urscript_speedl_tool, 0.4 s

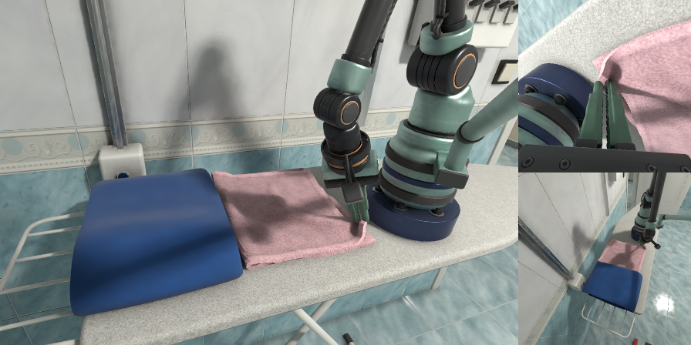R 198 317 447, 39 89 23, -91 32 28, 4. Camera 1244, 2 47 88, 100 -5 0

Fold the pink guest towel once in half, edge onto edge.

speedl(in_tool([0.001, 0.002, 0.010, 0.00, -0.01, 0.00]), a=5)
rq_move(238)
